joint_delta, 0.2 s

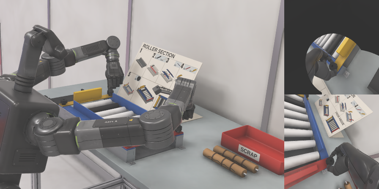R joints 124 49 -99 85 108 -60 -9, 626 -215 899, -1 1 -100, 73 68 0, 14, tips 13 26 124, 16 66 125, 7 45 63, -10 42 56, -22 42 51. L joints 115 26 -89 31 127 -110 -99, 627 253 898, 0 0 -100, 42 91 0, 14, tips 17 -27 124, 16 -66 126, 6 -45 63, -10 -42 56, -22 -42 51. Torso joints 125. Base. Camera -509 -1389 1598, 59 73 -33, 79 -61 6

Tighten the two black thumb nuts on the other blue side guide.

R500500499501499499501486t500503500i500497499m500500500r500500500l501500500 L501499499499499500500487t500497499i500503499m500501501r500500500l500500500 B500500500
